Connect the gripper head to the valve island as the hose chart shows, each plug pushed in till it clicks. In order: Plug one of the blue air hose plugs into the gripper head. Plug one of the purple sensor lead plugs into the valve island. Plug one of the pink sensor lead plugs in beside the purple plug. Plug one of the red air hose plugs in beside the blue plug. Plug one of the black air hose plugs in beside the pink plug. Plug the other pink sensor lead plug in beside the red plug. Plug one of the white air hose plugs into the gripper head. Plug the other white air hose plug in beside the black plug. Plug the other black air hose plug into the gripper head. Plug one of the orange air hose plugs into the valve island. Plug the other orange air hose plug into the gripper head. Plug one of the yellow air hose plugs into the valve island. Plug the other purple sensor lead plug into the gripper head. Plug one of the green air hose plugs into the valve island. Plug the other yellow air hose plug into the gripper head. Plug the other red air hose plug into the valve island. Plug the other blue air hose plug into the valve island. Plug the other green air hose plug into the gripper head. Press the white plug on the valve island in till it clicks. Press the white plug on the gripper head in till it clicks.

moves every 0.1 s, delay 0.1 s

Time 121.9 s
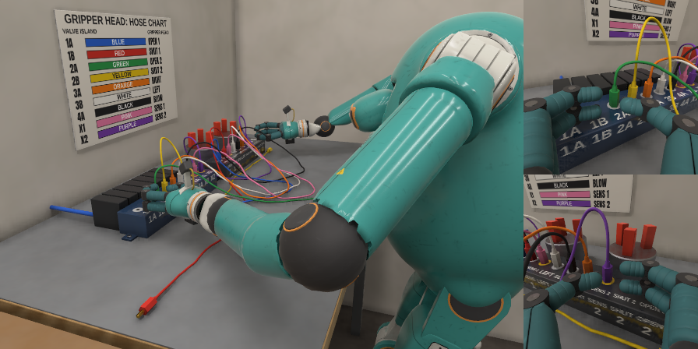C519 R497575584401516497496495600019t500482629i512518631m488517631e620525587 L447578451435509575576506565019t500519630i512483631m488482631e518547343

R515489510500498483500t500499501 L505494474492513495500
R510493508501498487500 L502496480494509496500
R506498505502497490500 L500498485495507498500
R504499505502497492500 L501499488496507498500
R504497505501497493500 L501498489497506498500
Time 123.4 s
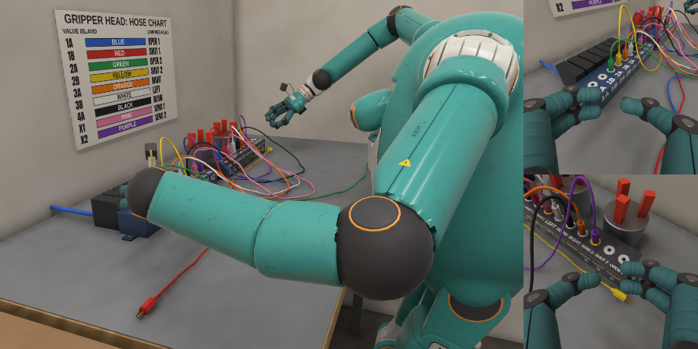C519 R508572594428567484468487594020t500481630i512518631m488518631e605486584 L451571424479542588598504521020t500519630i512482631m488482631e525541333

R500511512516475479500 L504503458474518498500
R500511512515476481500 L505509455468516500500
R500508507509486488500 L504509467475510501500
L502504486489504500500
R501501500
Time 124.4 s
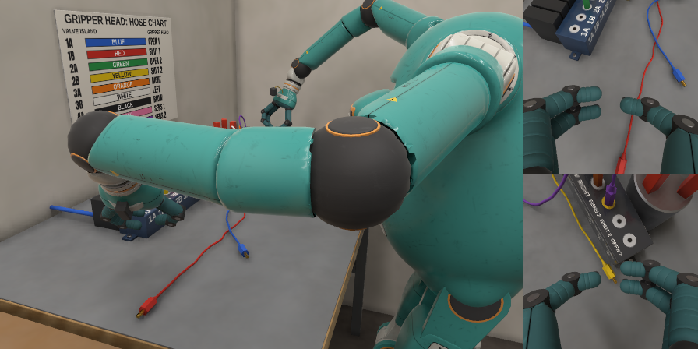C519 R509576599456588481434483573020t500481630i512518631m488518631e587481580 L453573404501576564600504494020t500519630i512482631m488482631e520526333

L499498500
L499499501
L499500502
L500501502
hold
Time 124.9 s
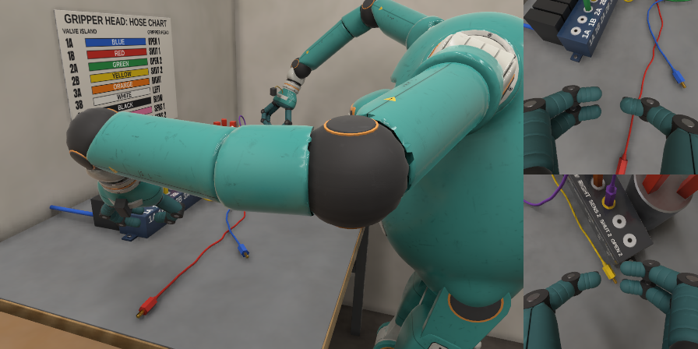C519 R509576599456588481434483573020t500481630i512518631m488518631e587481580 L453573404501576565600504494020t500519630i512482631m488482631e519526333

hold
L500501500
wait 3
L500499500
L500498499
L499498499500501501500
hold
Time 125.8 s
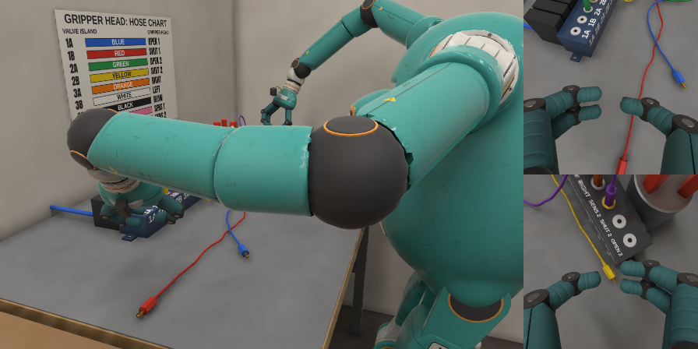C519 R509576599456588481434483573020t500481630i512518631m488518631e587481580 L453572404501576565600504494020t500519630i512482631m488482631e519526333

L500501501500501501500
L500502502
hold
hold
hold
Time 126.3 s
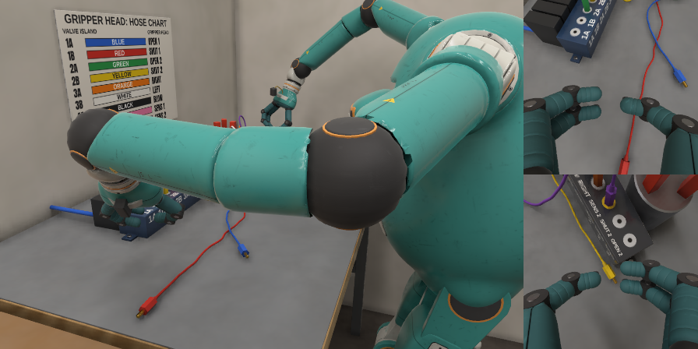C519 R509576599456588481434483573020t500481630i512518631m488518631e587481580 L453573405501576565600506492020t500519630i512482631m488482631e519527333

L500499499
L500498498500499499500
hold
L501501500500499499500
hold
L500502501
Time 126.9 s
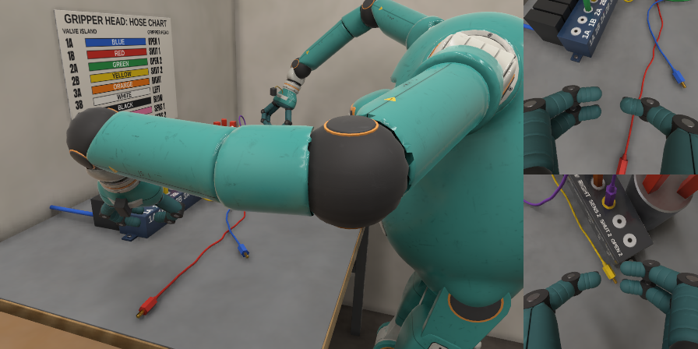C519 R509576599456588481434483573020t500481630i512518631m488518631e587481580 L453573404501576565600505494020t500519630i512482631m488482631e519526333

L500501501
hold
hold
hold
R500497496496506505500 L501502495496501500500
R500493492491514512500 L501505489491503501500
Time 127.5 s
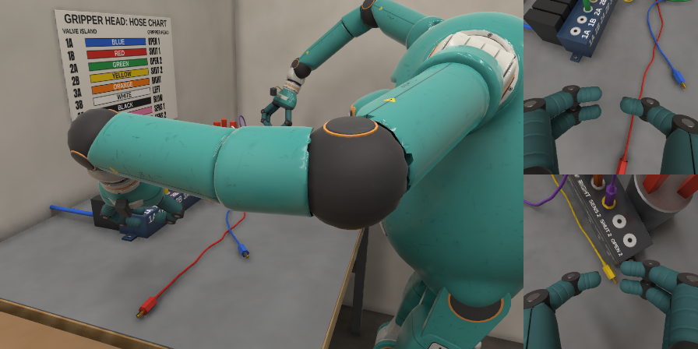C519 R508576598453586481437483576020t500481630i512518631m488518631e589481580 L453573404501578563600504493020t500519630i512482631m488482631e519526333

R500491489486521518500 L503508480483506503500
R499491488484524520500 L505513472475509504500
R499492491487520517500 L506518465469511504500
R499495494491513513500 L506521463467512504500
R498497495494509510500 L504520468472510504500
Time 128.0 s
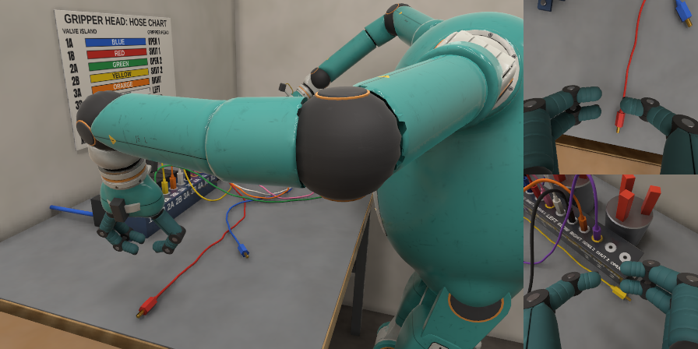C519 R507571593425565485471488595020t500481630i512518631m488518631e607487585 L456580389503596526597504476020t500519630i512482631m488482631e517520334

R498498496495507508500 L503517478480507503500
R498498496496506508500 L502512488488503502500
R498499496496506508500 L501507495495501501500
R497500495497504507500 L500503499
R496501496498503507500
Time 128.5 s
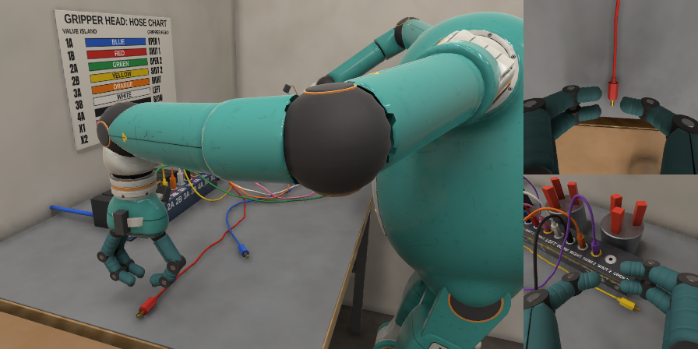C519 R506571591414551490485493599020t500481630i512518631m488518631e617499587 L457587379500600500594500467020t500519630i512482631m488482631e516520335

R495502496499502507500
R496502496499502506500
R496501495499502506500
R496502496499502506500
R496503496499502506500
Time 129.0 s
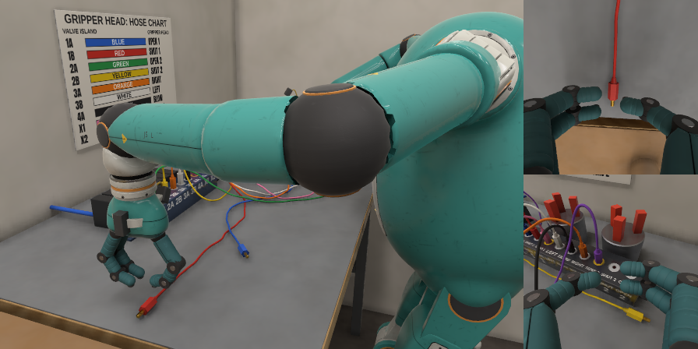C519 R503572588409541493490495599020t500481630i512518631m488518631e623513588 L457587380500600500594500467020t500519630i512482631m488482631e515520335

R496502497499502506500
R498501498499502505500
R498501499499501504500
hold
R499500500
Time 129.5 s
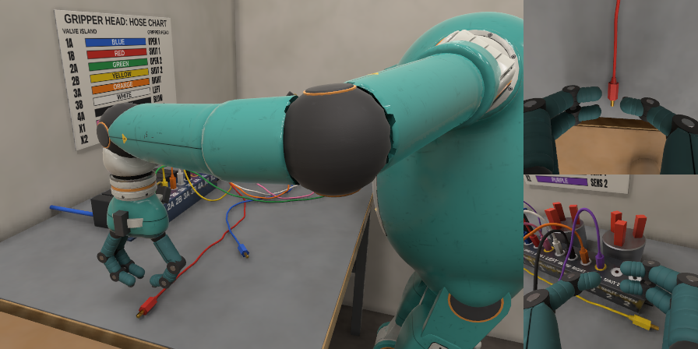C519 R502572587406533495493496600020t500481630i512518631m488518631e626524587 L457587380500600500594500467020t500519630i512482631m488482631e515520335

hold
hold
R505499500500501496500
R511497501500502490500
R520493502501502482500
R526492504502502475500e499441499
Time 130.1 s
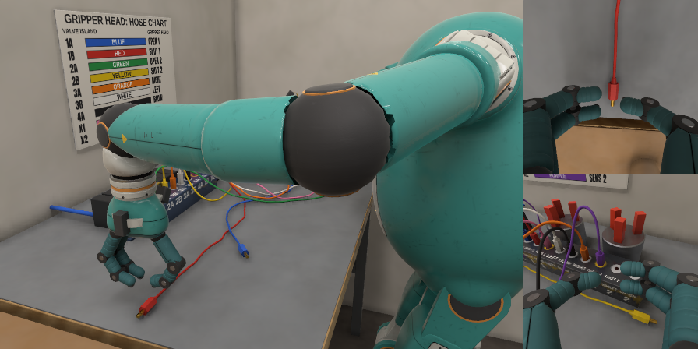C519 R506572588410543496494496600020t500481630i512518631m488518631e627514587 L457587380500600500594500467020t500519630i512482631m488482631e515520335

R526493507505500473500
R520496505506494474500
R513502507507488475500
R503502509509480478500
R495506510511473479500
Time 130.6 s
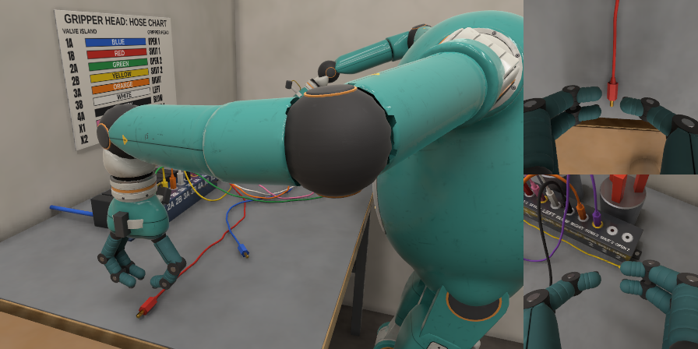C519 R517570591439579496479490597020t500481630i512518631m488518631e623504587 L457587380500600500594500467020t500519630i512482631m488482631e516520335

R491508511512469480500 L500500500
R489508512513467481500
R489509512513467481500
R489510511513468481500
R490511510512470482500
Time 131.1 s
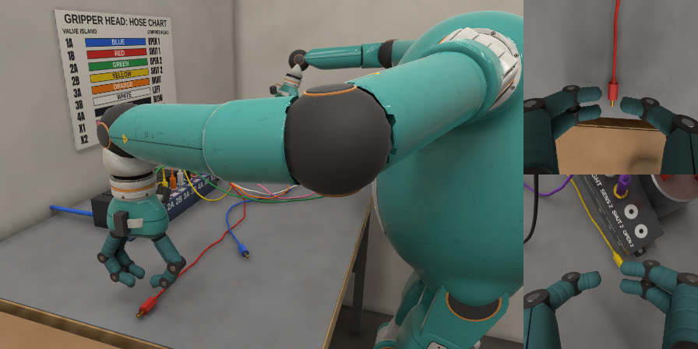C519 R513575597477597490425489565020t500481630i512518631m488518631e596515587 L457587380500600500594500467020t500519630i512482631m488482631e516520335

R492512508510475485500
R494512506508482490500
R497510504506489494500
R499508503503495497500
R499505501501498499500
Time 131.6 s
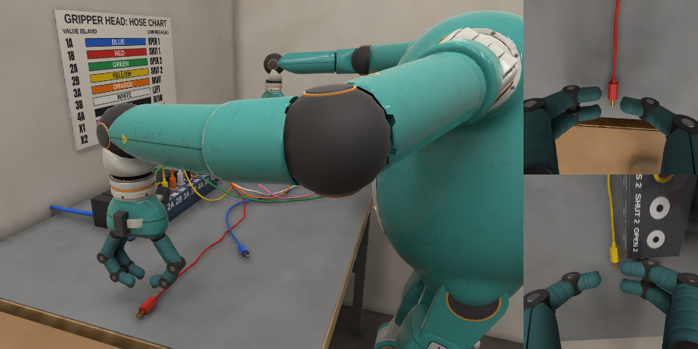C519 R510581601499600499405500533020t500481630i512518631m488518631e582517582 L457587380500600500594500467020t500519630i512482631m488482631e516520335

hold
R500501500
hold
hold
R500501502500505500500
R500502503500510500500
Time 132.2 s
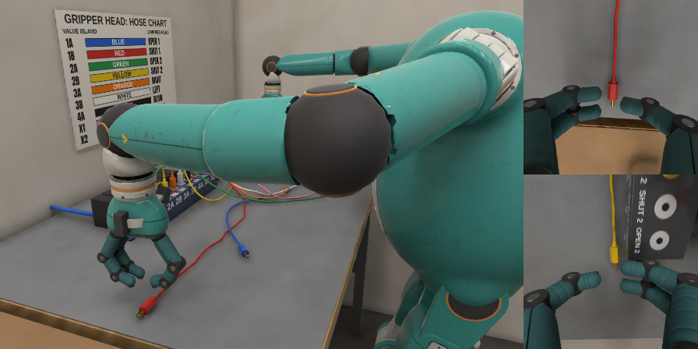C519 R510582601500600500405500532020t500481630i512518631m488518631e582518582 L457587380500600500594500467020t500519630i512482631m488482631e516520335

R499504504500515500500
R499506505500517500500
R500511504500512500500
R500515502500505500500
R500519501
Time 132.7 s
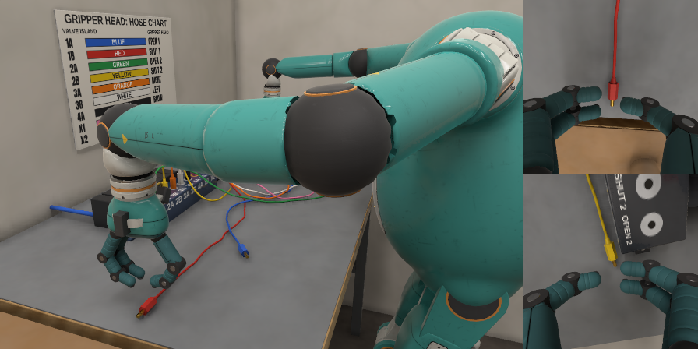C519 R509586603500600500416500554020t500481630i512518631m488518631e581520581 L457587379500600500594500467020t500519630i512482631m488482631e516520335

R500521500501501500500
R500520500e498507500
R500516500500500500500e499505501
R502510499
R505505497
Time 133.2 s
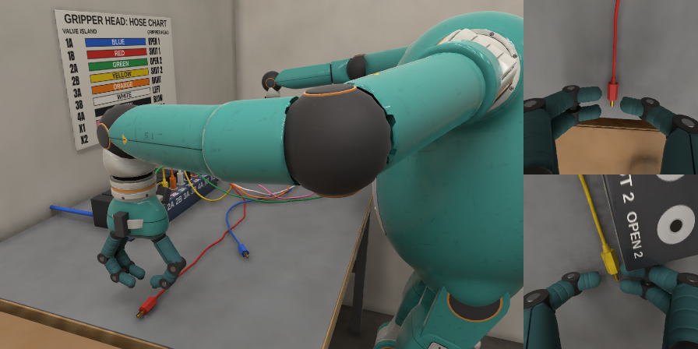C519 R510596603500600500416500555020t500481630i512518631m488518631e580524581 L457587380501600500594500467020t500519630i512482631m488482631e516520335

R509502494
R513501492
R514500491
R515500491
R515500492
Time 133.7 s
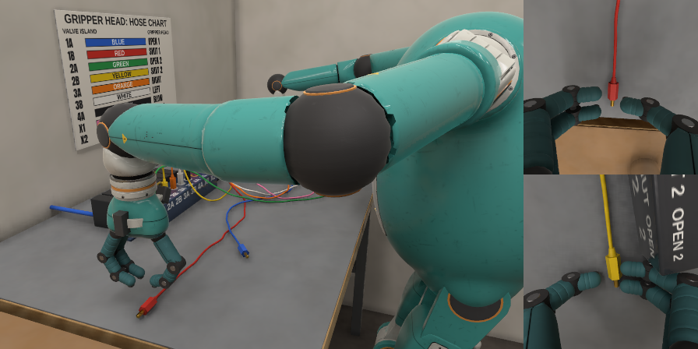C519 R515596600500600500416500555020t500481630i512518631m488518631e587524584 L457587380500600500594500467020t500519630i512482631m488482631e516520335

R515500492
R515500493
R514499495
R510495497
R504490498
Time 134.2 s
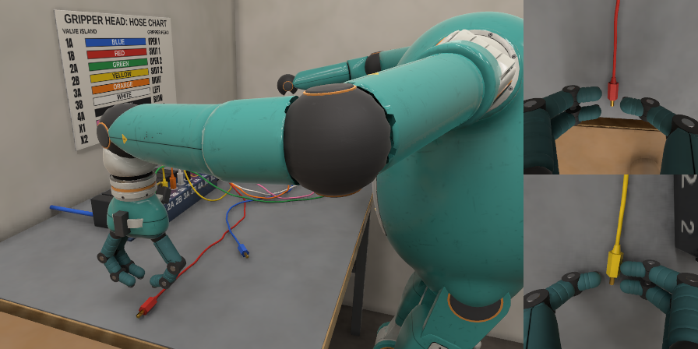C519 R523596596500600500416500555020t500481630i512518631m488518631e596521586 L457587380500600500594500467020t500519630i512482631m488482631e516520335

R498485496
R493482494
R492485494
R493490494
R496495497
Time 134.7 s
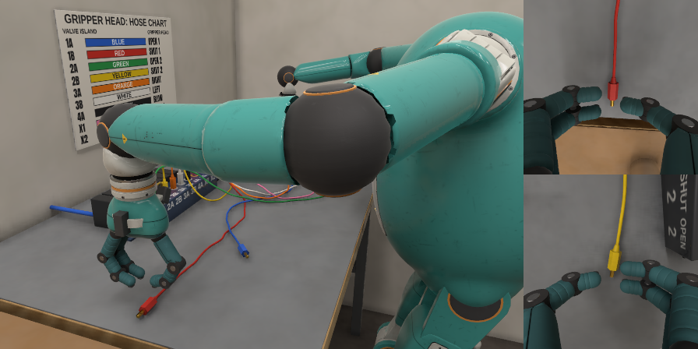C519 R522589594500600500416500555020t500481630i512518631m488518631e596518587 L457587379500600500594500467020t500519630i512482631m488482631e516520335

R498498499
hold
R500500500
R500501500 L500501500
R499505500500504500500 L501507499
R498509500500508500500 L502514499
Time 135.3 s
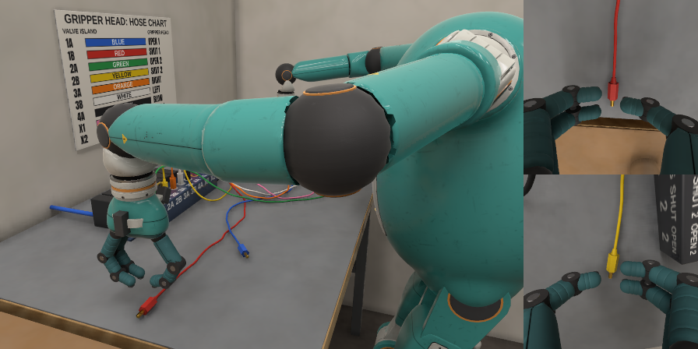C519 R521587593500600500416500555020t500481630i512518631m488518631e595518586 L457587380500600500594500467020t500519630i512482631m488482631e516520335

R497514499500512500500 L502520499500499500500
R497517500500513500500 L502522499
R498517500500509500500 L502516500
R499513500500504500500 L501508500
R500509500 L500504500
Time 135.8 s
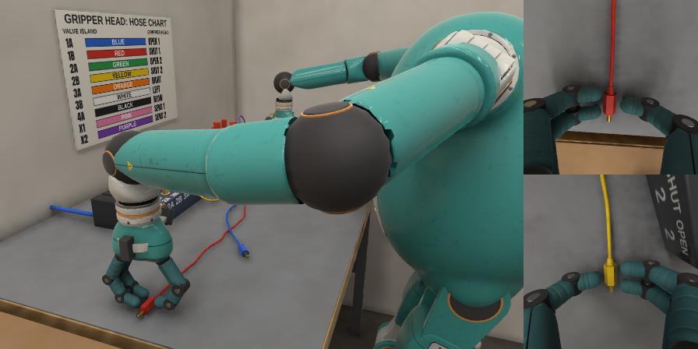C519 R519595593500600500428500569020t500481630i512518631m488518631e593522586 L458596379500600500595500468020t500519630i512482631m488482631e516524335

R500505500
R500502500 L500500500
hold
hold
Rt500505500i500495500m500495500 Lt500494500i500505500m500505500
hold
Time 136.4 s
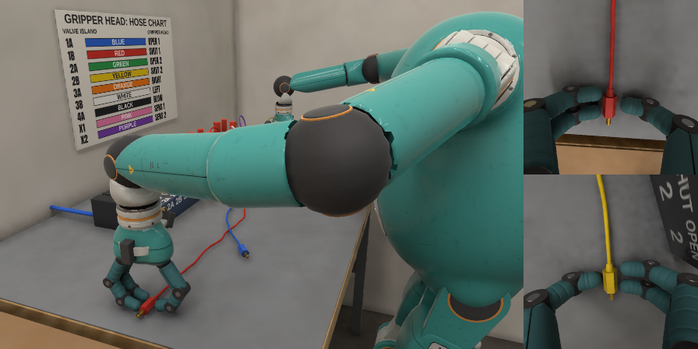C519 R519597593500600500429500570018t500482630i512518631m488517631e592524585 L458597379500600500595500468018t500518630i512483631m488483631e516524335

Rt500505500i500495500m500495500 Li500505500m500505500
Rt500499500i500495500 Lt500501500m500502500
Rt500501498i500497498m500497498 Lt500496496i500505497m500505497
R500500500t500508494i500493495m500492495 L500500500t500489492i500510494m500510494
R500497500t500515490i500489493m500488493 L500497500t500484489i500513492m500513492
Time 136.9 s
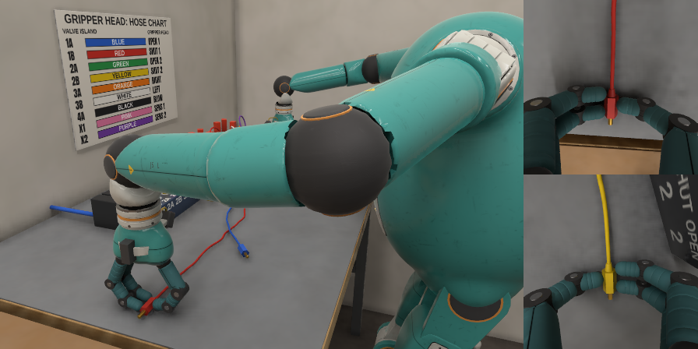C519 R519597593500600500429500570012t500484629i512513630m488513630e592524585 L458597379500600500595500468010t500514628i512488630m488487630e516524335

R500492500t500516490i500489493m500488493 L500492501t500488492i500510494m500509495
R499485500499503502500t500514493i500489496m500489495e504489502 L498484505505500499500t500486492i500512494m500511495
R497479500498507505500t500510495i500492497m500492497 L497478511511500496500i500513493
R495474500496512509500t500510494 L495472520519500493500t500485491m500513494
R493473498494517513500 L493470531529500490500t500484490i500514492
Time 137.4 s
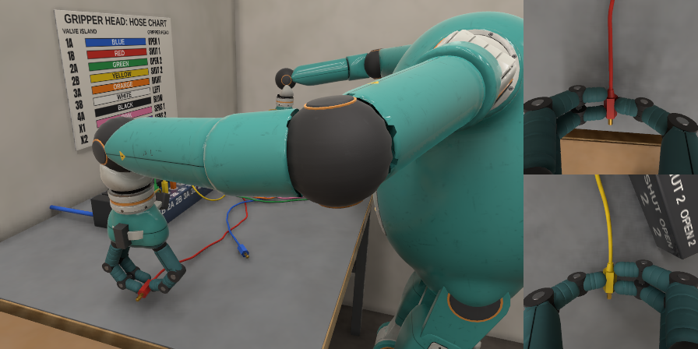C519 R518590593495600498434498575007t500487629i512512630m488511630e594520586 L457589383504599512595500468007t500513628i512488631m488488630e516522335

R491471498493522516500 L490469539537500488500
R490472498492525517500 L489470543541500487500
R489473498491525519500 L490472544541498488500
R489475498492523520500 L491477542537495491500
R490479499493520521500t500511493i500491495m500491496 L493484539530489495500e505527506
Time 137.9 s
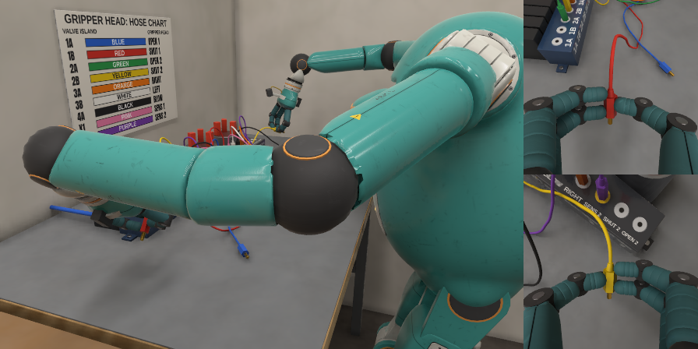C519 R512575591462592494473495596007t500487629i512512630m488511630e607514588 L452573407521565573596501471007t500512629i512488631m488488630e511532342

R491485498494515522500t500512492i500490494 L495491534523483499500e518524493
R492491498495509524500i500489494m500490495 L497497530518478501500e527524485
R493497498497503526500t500514490i500488493m500489494 L497500529514474502500
R493501498499501526500t500515489i500487492m500488493 L498502528512472503500
R492500499500501527500 L498501528512472504500
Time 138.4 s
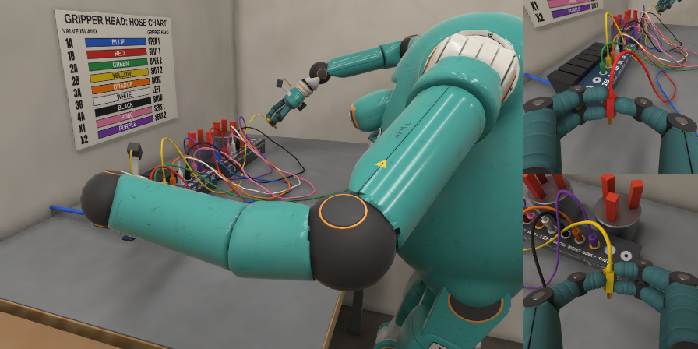C519 R507569590426567497494498600007t500487629i512511630m488511630e621510588 L448569426489534593599507509007t500512629i512488631m488488630e521546339

R492501498500500526500 L498502527511474504500i500515490m500514492
R492502496499499523500 L498501525510476503500
R493502498499499521500 L499501525509478503500
R494503500500500519500 L499501525509481503500
R493503501500501517500 L498501522509483503500e474475506
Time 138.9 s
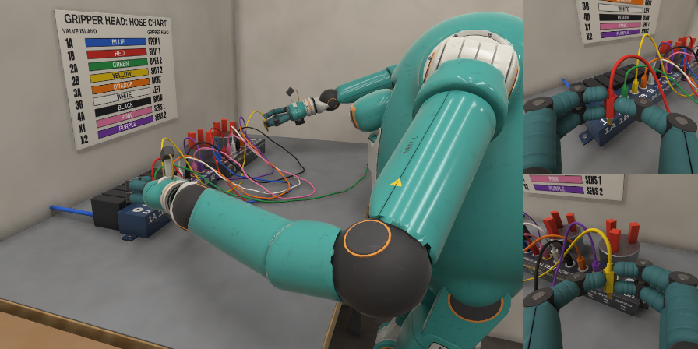C519 R502569589404529497495497600007t500487629i512511630m488511630e628523586 L446570440446515583584508553007t500512629i512488631m488488630e528552337

R491505500500501516500 L495504518507484502500e476488514
R486507499500500513500 L490508518505486501500
R482511499499500510500 L488511520504489500500
R481510499500500506500 L486510518
R483510499 L487510514500498500500
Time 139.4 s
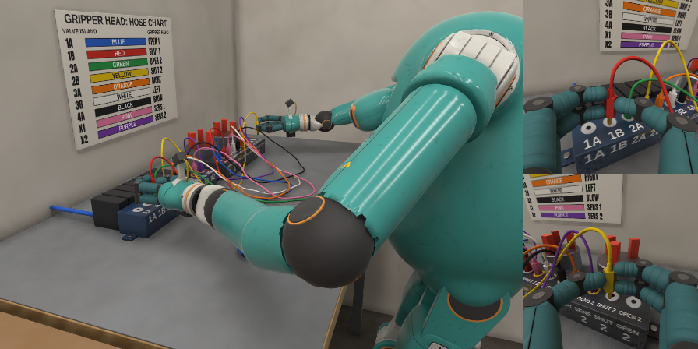C519 R494572589400504497497496600007t500487629i512511630m488511630e621542583 L441574451427505568568504573007t500512629i512488631m488488630e516551347

R487507499 L491507508
R492505499 L495505504
L497502502
L499500501
hold
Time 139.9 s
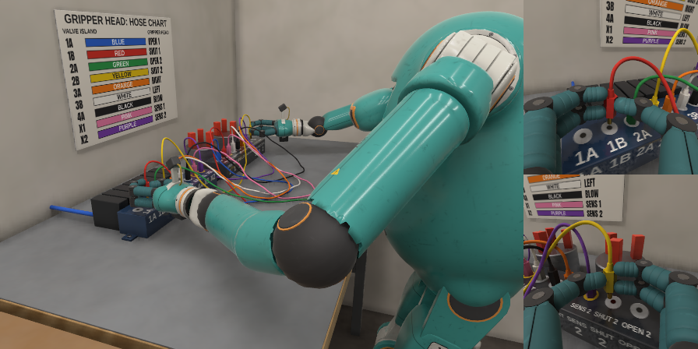C519 R490574589400504497497496600007t500487629i512511630m488511630e617544582 L438576454427505568568504573007t500512629i512488631m488488630e515553351

R500500500
R500501501
R500502501 L500502499
R499503502m500488494 L500504499
R499505502501500500500 L500506500
R498505502 L500506501
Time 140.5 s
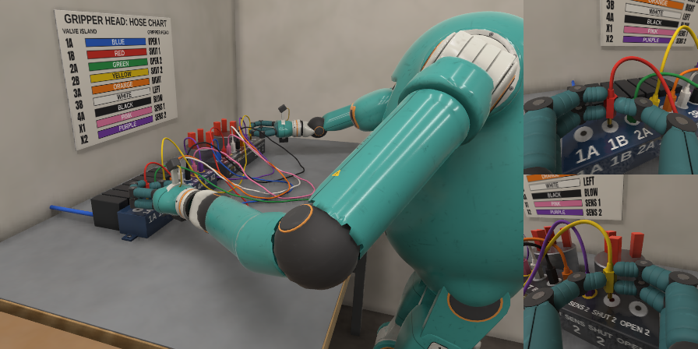C519 R490575589400504497497496600007t500487629i512511630m488511630e617544582 L438577454427505568568505573007t500512629i512488631m488488630e515554351

R498505501 L500507501501500500500
R498504501 L500507501
R499505501 L500506500
R500505500 L500505500
R500506500
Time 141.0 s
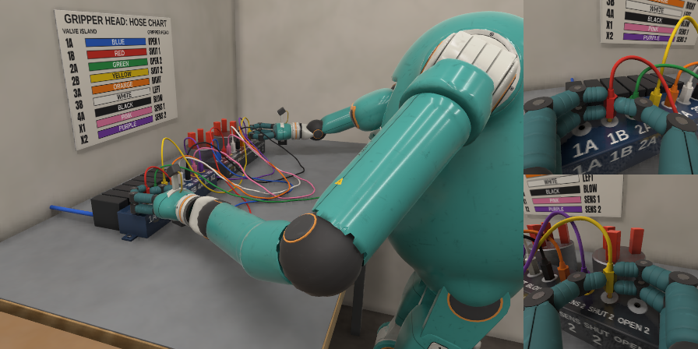C519 R489578590400504497497495600007t500487629i512511630m488511630e615545582 L438580454427504568568504573007t500512629i512488631m488488630e517557353

R500506500 L500503500
hold
hold
R500503500 L500503500
R500508500 L500507500
R500513500 L500512500
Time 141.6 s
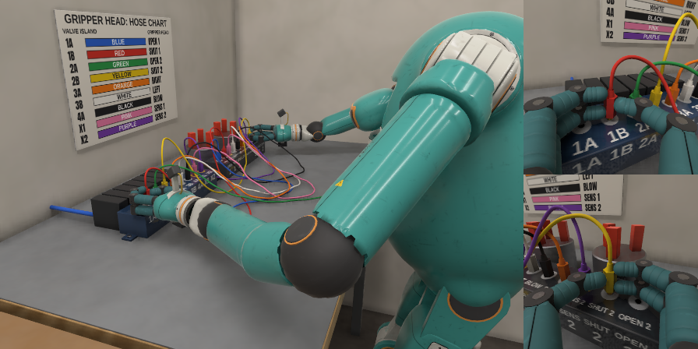C519 R489579590400504497497495600007t500487629i512511630m488511630e614546581 L438580454427504568568504573007t500512629i512488631m488488630e517558353

R500517500 L500516500
R500519500 L500518500
R500516501m500487492 L500515500499500499500
hold
R500512501 L500511500
